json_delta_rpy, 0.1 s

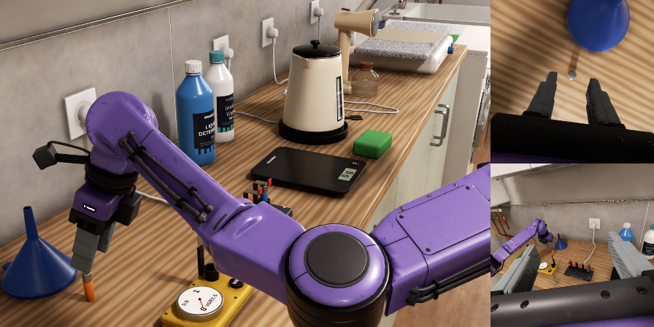R 376 92 450, 33 94 -7, 94 -33 4, 94. L 378 740 86, 18 28 -94, 85 -53 0, 42. Camera -328 744 528, 86 -29 -41, -32 -95 -1

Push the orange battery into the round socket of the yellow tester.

{}
